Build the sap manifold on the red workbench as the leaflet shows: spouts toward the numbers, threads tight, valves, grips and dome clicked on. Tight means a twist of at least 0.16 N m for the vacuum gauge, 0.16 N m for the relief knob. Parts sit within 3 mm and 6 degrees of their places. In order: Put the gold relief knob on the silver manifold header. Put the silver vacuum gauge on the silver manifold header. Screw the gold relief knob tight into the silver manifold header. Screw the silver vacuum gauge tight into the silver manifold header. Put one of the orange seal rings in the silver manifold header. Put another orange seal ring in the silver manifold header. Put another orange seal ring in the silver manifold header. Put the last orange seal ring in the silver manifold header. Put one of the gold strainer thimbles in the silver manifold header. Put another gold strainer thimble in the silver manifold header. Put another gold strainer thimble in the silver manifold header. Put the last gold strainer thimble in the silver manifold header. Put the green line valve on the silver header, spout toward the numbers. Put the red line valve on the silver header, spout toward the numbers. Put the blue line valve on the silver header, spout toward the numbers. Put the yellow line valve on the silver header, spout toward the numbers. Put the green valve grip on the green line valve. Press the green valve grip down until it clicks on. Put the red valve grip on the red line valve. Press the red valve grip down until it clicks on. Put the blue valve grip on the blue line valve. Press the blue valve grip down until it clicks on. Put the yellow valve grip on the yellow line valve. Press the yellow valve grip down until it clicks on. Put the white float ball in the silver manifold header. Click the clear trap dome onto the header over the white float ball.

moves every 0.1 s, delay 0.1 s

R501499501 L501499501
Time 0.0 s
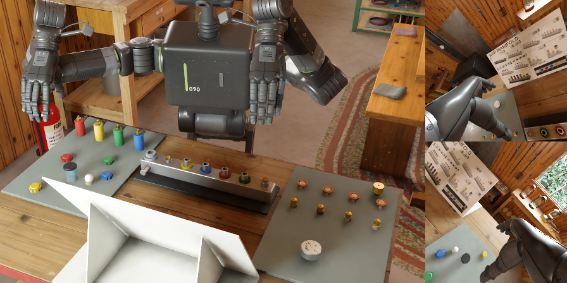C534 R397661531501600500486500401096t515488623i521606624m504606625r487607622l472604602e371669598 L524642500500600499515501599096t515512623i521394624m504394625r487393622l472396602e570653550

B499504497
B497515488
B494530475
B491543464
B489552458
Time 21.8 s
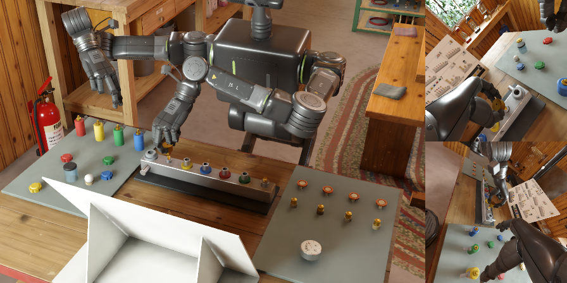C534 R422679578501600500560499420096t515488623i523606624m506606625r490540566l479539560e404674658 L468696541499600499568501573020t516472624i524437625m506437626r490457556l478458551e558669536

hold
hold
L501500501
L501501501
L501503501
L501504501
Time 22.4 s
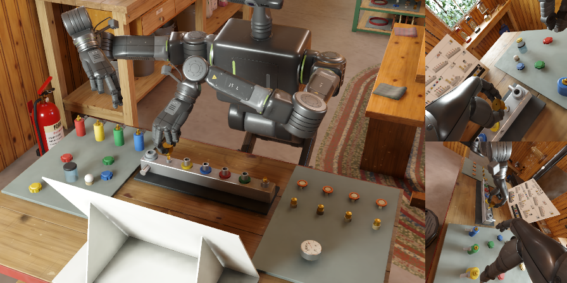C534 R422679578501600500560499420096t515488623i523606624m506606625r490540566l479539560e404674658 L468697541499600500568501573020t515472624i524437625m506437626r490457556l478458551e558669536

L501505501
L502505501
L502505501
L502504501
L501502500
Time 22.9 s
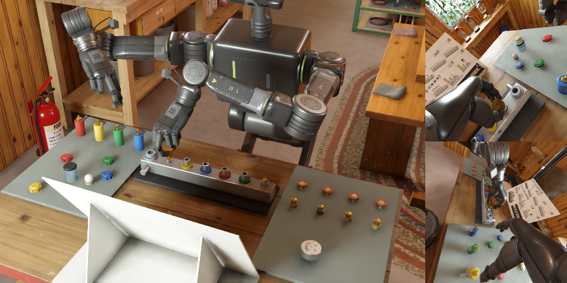C534 R422679578501600500560499420096t515488623i523606624m506606625r490540566l479539560e404674658 L468700541499600499568501573020t515472624i524437625m506437626r490457556l478458551e558671536

hold
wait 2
Rt500503501i500494501m500497500 Lt500492498i500505499m500504498
Rt500508501i500489501m500492500 Lt500497500i500502500m500501500
Rt500512501i500486501m500488500 Lt500501500i500499500m500499500
Rt500511500i501488500m500488500 Lt500501500i499498500m500498500
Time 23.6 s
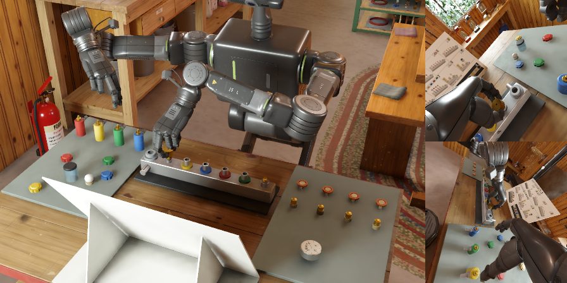C534 R422679578501600500560499420090t515494624i523596626m506600625r490540566l479539560e404674658 L468700541499600499568501573022t515473624i524437626m506436626r490457556l478458551e558672536

Rt500511500i501489500m500488500 Lt500501500i500498500m500498500
Rt500512500i500489500m500488500 Lt500502500i500497500m500497500
Rt500514500i500490500m500488500 Lt500506500i500493500m500493500r500501501l500501501
Rt500511500i500495500m500490500 Lt500511500i500488500m500488500r500501502l500501504
Rt500503500i500496500m500495500 Lt500515500i500485500m500485500r500502506l500501503
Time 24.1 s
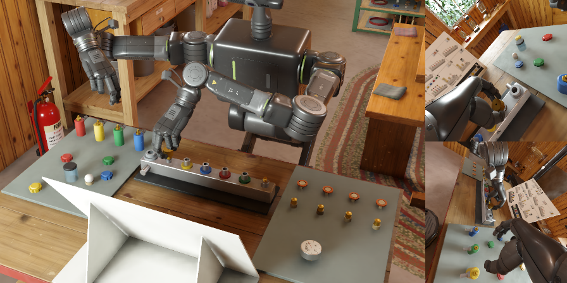C534 R422679578501600500560499420052t515513624i524579626m506581625r490540566l479539560e404674658 L468700541499600499568501573033t515478624i524430626m506430626r490458556l478459552e558672536

Rt500503500i500498500m500497500 Lt500513500i500487500m501487500r500501504l501501506
Rt500504499i500496499m500497499r500501499 Lt500507500l501501504
Rt500501500i500499500m500499500r500501500 Lr500502503l501501504
Rt499500500i500501500 Lr500502503
Rt500499500 Lr500501503
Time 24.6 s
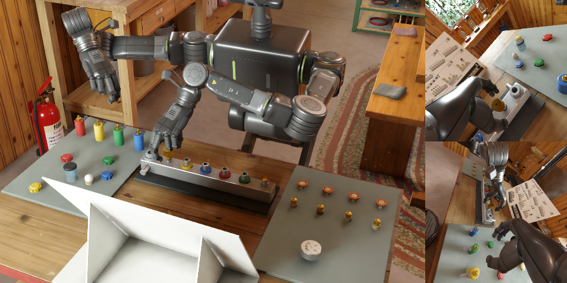C534 R422679578501600500560499420043t515518624i524575625m506576625r490541566l479539560e404674658 L468700541499600499568501573062t515492624i524415626m507415626r490460563l479461559e558672536

hold
Lr500499501
Lr500499501
Lr500499501
L502497501
L502489501500499500500
L504480499500497500500
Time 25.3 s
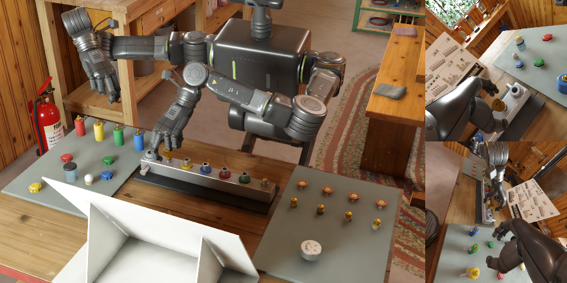C534 R422679578501600500560499420044t515517624i524577625m506576625r490541566l479539560e404674658 L468699541499600500568501574062t515492624i524415626m507415626r490460566l479461559e558671536

L510476493500493500500
R502499500500499501500 L519479485500489500500
R506500497500494501500 L530489473500486500500
R511501492500489500500 L539499465500484500500e528497491
R517503487500482500500 L544504460500483500500
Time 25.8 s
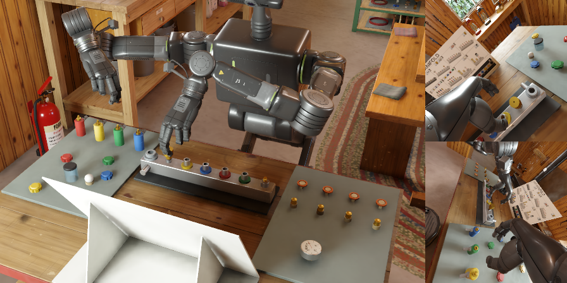C534 R423679577501600500566499425044t515517624i524577625m506576625r490541566l479539560e404674655 L478692531499600499552501585062t515492624i524415626m507415626r490460566l479461559e565667534

R521505483500476500500e501500470 L544504460500483500500
R524506481500472500500e503501462 L543505461500483500500
R525505480500471500500 L543505461500483499500
R526505480500470500500 L543504461500483499500
R526506480500470500500 L543505462500483500500
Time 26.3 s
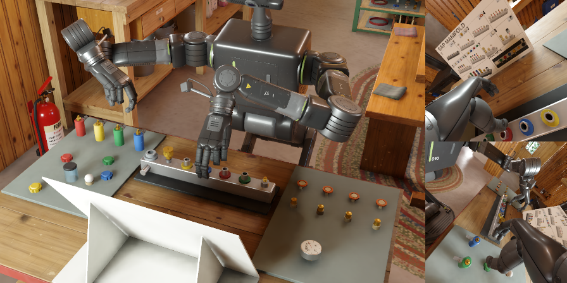C534 R435683567501600500593499463044t515517624i524577625m506576625r490541566l479539560e406675636 L500695511500600500525500597062t515492624i524415626m507415626r490460566l479461559e582670530

R526506480500470500500e514498456 L543505462500483500500e527502499
R526505480500470501500e515491459 L544505461500482500500e526501500
R526505480500470501500e516484462 L544504461500482499500e524501501
R526506480500470500500e518482463 L544505461499483499500e521503501
R526505480500470500500e521481464 L544504461499483500500e520503501
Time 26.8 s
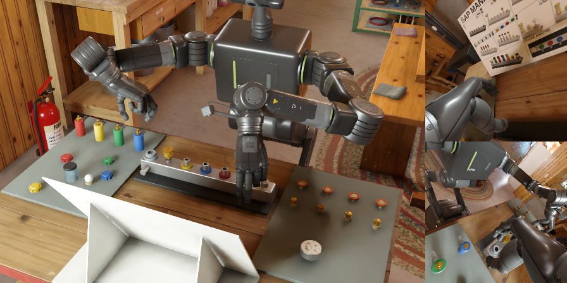C534 R447686556500600501599500514044t515517624i524577625m506576625r490541566l479539560e413671617 L521698492500600500495500600062t515492624i524415626m507415626r490460566l479461559e594671530

R527505480500470500500e524481463 L544505461500483500500e518503502
R526506480500471500500e527481464 L543506462500483500500e513502502
R526506480500470500500e531475466 L542505461499483500500
R526506480499470500500e535465469 L542505462499483500500
R524505481499471500500e540459471 L541505463500483500500
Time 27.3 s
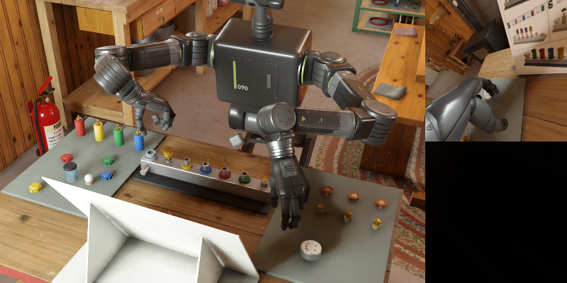C534 R459689547500600502582499557044t515517624i524577625m506576625r490541566l479539560e424662603 L540701474500600500469500595062t515492624i524415626m507415626r490460566l479461559e601672531

R519503485499474500500e540460477 L535503469500485499500
R513504491500478501500e536468482 L527503477499487499500
R508507494500484501500e527481487 L516505486499491499500e496499499
R506508495499489500500e518493490 L509506493499493500500e496503499
R503509498e509501493 L503507498
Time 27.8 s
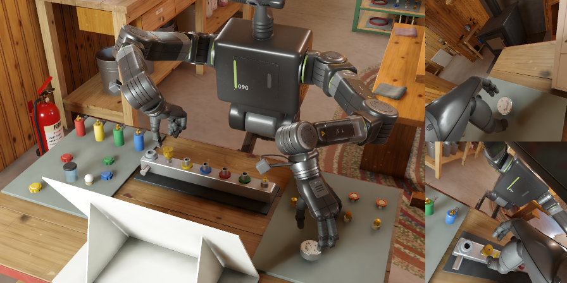C534 R468693540499600501553500585044t515517624i524577625m506576625r490541566l479539560e442645592 L554704461501600500448500585062t515492624i524415626m507415626r490460566l479461559e601672531

R501506500 L500504500
R499505502500500500500 L499503501
R499502502
L500500502
hold
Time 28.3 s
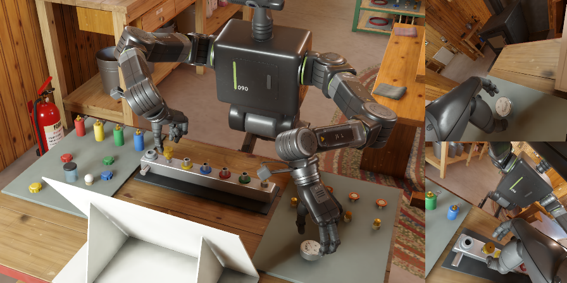C534 R468695540499600501552500585044t515517624i524577625m506576625r490541566l479539560e443646591 L554706460500600500447501585062t515492624i524415626m507415626r490460566l479461559e601673531

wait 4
R499500502 L499498502
L498498502
hold
R499499502
hold
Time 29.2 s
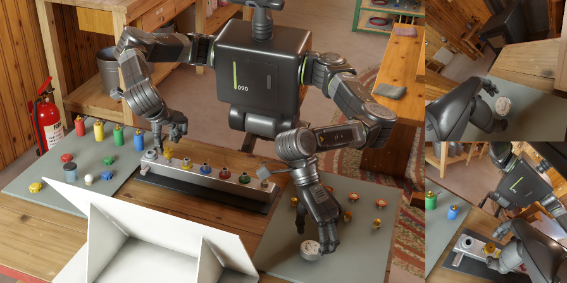C534 R467696540499600501552500585044t515517624i524577625m506576625r490541566l479539560e442646591 L554706461500600500447501585062t515492624i524415626m507415626r490460566l479461559e601673531

hold
L499505500
L499512499
L499515499
L499512500
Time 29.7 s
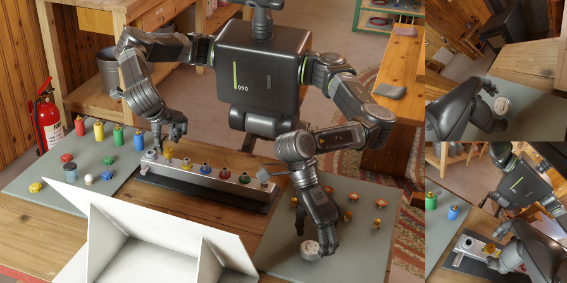C534 R467695540499600501552500585044t515517624i524577625m506576625r490541566l479539560e442646592 L554710460500600500447501585062t515492624i524415626m507415626r490460566l479461559e601675531

L499506501
hold
hold
hold
R500503502500496500500 Lt500494500i500505500m500506500
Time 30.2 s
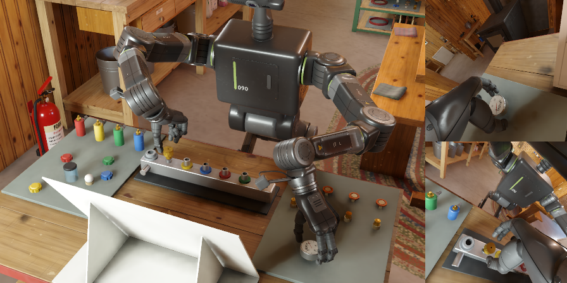C534 R467695540499600501552500585044t515517624i524577625m506576625r490541566l479539560e442646592 L554712460500600499447501585062t515492624i524415626m507415626r490460566l479461559e601676531

R501507502500492500500 Lt500489500i500510500m500511500
R501511502500490500500 Lt500488500i500511500m500512500
R501511501500490500500 L500498502t500490500i500505500m500506500
R500509501500492500500 Lt500502500i500503500m500501500
R500506502500494500500 Lt500494499i500504499m500505498r500500499
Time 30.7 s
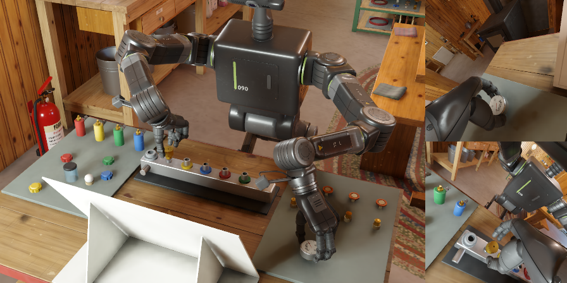C534 R468700540499600501539499592044t515517624i524577625m506576625r490541566l479539560e444649590 L554712460500600500447501585044t515483625i524424626m507424626r490460566l479461559e601676531

R499503502 L500498501t501486497i499508498m499509497r500500497l500500498
L500497501t501479496i499509498m499510497l501500497
L500489502500498500500r500500497
L498481505500496500500t501479495i499510498m500511497r500500497l501499497
L494477513500492500500
